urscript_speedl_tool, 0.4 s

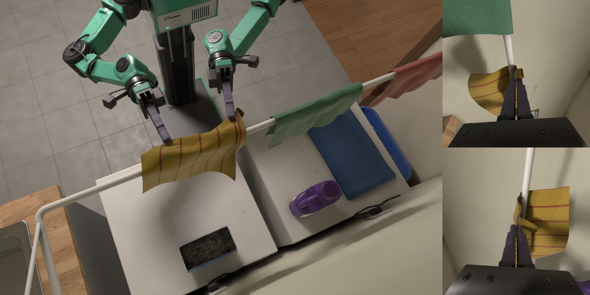R -85 691 269, 45 -18 -87, 7 98 -17, 2. L 62 694 331, 12 -17 -98, -7 -98 16, 2. Camera 2245, 5 94 34, 100 -6 0

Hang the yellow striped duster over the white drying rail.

speedl(in_tool([0.002, 0.108, 0.006, -0.26, 0.00, 0.01]), a=5) # right
rq_move(237) # right
speedl(in_tool([0.001, -0.130, 0.000, 0.26, -0.01, -0.07]), a=5) # left
rq_move(255) # left
